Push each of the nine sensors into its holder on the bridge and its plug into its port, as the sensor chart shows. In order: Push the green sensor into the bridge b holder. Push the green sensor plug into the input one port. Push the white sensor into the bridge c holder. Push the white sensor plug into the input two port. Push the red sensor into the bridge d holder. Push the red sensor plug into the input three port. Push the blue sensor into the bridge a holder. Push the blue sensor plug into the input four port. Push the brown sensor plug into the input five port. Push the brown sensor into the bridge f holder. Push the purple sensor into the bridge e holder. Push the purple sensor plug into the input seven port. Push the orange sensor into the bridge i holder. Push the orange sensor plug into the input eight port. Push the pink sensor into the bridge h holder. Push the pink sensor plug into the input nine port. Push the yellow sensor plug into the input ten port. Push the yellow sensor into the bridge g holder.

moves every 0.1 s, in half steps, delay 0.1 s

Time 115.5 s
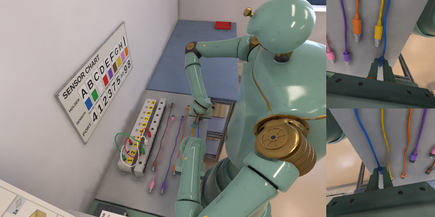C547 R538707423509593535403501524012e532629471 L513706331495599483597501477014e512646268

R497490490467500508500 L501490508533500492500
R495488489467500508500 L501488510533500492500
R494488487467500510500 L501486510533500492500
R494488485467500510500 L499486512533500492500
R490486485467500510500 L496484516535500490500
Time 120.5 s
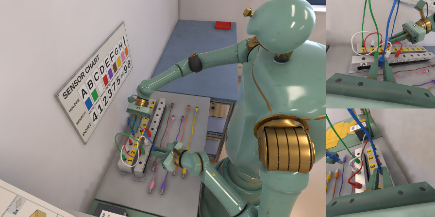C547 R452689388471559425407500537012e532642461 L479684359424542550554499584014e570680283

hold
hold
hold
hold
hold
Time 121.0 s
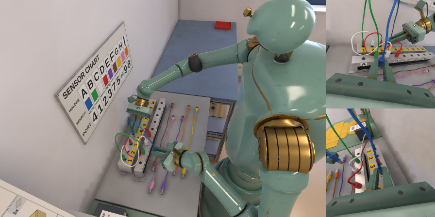C547 R452689388471559425407500537012e532642461 L479684359424542550554499584014e570680283

hold
hold
hold
hold
hold
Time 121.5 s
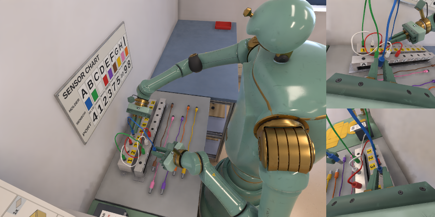C547 R452689388471559425407500537012e532642461 L479684359424542550554499584014e570680283

hold
hold
hold
hold
hold
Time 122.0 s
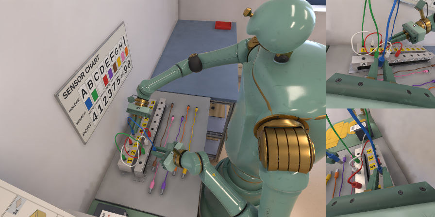C547 R452689388471559425407500537012e532642461 L479684359424542550554499584014e570680283

hold
hold
hold
hold
hold
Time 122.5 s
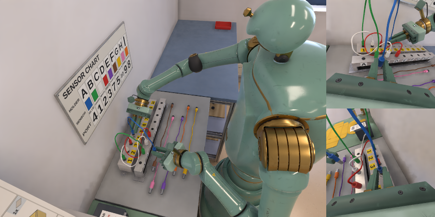C547 R452689388471559425407500537012e532642461 L479684359424542550554499584014e570680283

hold
hold
hold
hold
R502502500
R502506500
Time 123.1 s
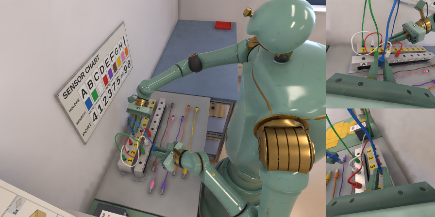C547 R452689388471559425407500537012e532642461 L479684359424542550554499584014e570680283

R500508500
R500506500
R500506500
R500506500
R500508500
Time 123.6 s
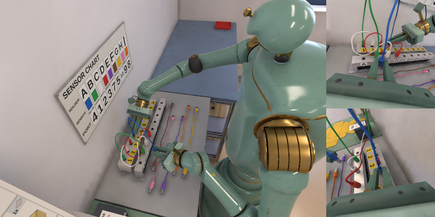C547 R452691388471559425407500537012e532643461 L479684359424542550554499584014e570680283

R500508500
R500508500
R500510502
R498512502
R498514502
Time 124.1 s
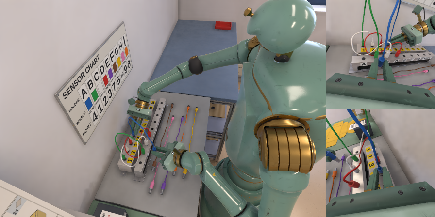C547 R452693388471558424407500536012e532645459 L479684359424542550554499584014e570680283

R498516500
R500518500
R500516500
R500516500
R500520500
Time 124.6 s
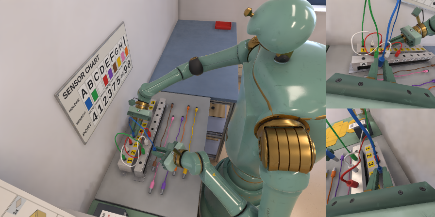C547 R452694388470558424407500537012e533645459 L479684359424542550554499584014e570680283

R500524500
R498502500502500500500
hold
R498502500502500498500
hold
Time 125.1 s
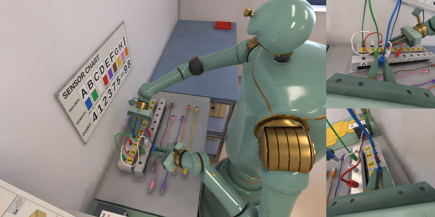C547 R452694388471558424407500536012e533645459 L479684359424542550554499584014e569680283

hold
hold
R500498500
R498496500
hold
hold
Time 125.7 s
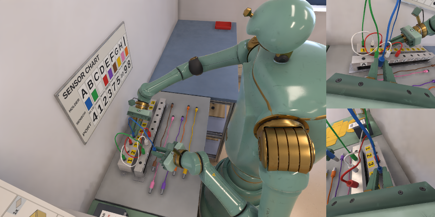C547 R452694388471559424407501536012e532645459 L479684359424542550554499584014e569680283

hold
R498494500500500502514
R498494500500500502512
R500496500
hold
R502498502
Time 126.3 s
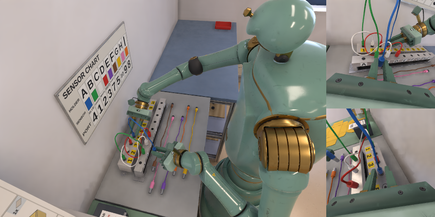C547 R451693388471559424407500536024e532645459 L479684359424542550554499584014e569680283

R503492504
R505486509502500498500
R505484513504500498500
R506482515504500498500
R510482517506500497500
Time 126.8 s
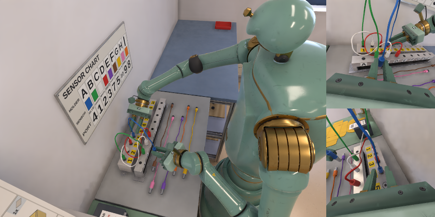C547 R452691390471560426407500536024e533643463 L479684359424542550554499584014e570680283

R512482520513500495500 L500500498
R513482526517498494500 L497498494500498500500
R514482532521498494500 L495498489
R519482541523498493500 L495500489500498500500
R526482550525498491500 L493500489500496500500
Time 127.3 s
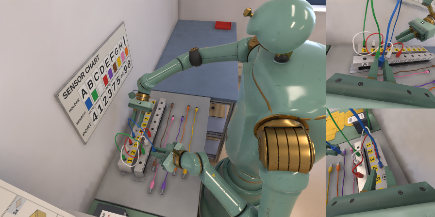C547 R455687396473570433407499536024e532636468 L478684358424542549554499584014e569679282

R531484560529498489500e504446535 L491500489
R536484569529498489500 L491498489500496500500
R542484572529496489500 L492498487500496500500
R547486574532496488500 L492498487500496500500
R551486575532496488500 L490500487500496500500
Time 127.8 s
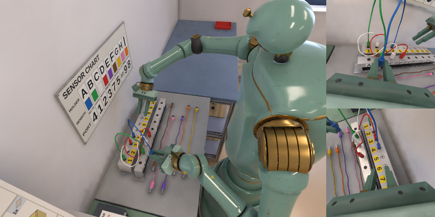C547 R465682414481587455406497534024e536621479 L476684355422542546551499586014e569679281

R549488575532498488497 L488502486500494500500
R548492570532498488500e515456522 L489502489500494500500
R549498560532496488500 L489500491500494500500
R552502551532496488507 L489500491
R555506545534496488500 L489502493500496502500
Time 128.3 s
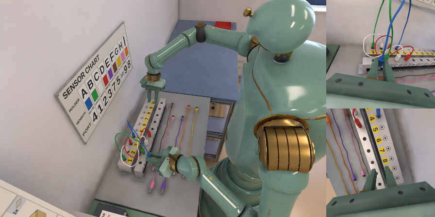C547 R477680433491598482405497531024e540611485 L472684352420542543547499588014e569679282

R557512543534498488500 L489500495500494502500
R558518539532498488500 L490500497500494500500
R554522537531498490500 L490500499500496500500
R550524532531498490500 L488500501500496500500
R545526528530496488500 L488500503500494500500
